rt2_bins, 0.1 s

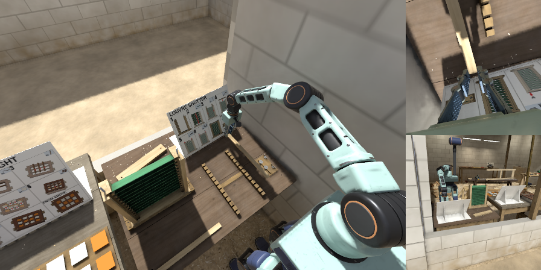R 646 -140 72, 0 0 -100, -2 100 0, 21. Base. Camera 156 373 948, 51 -34 -79, -54 -84 1

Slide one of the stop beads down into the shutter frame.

0 128 128 128 128 127 128 255 128 128 128
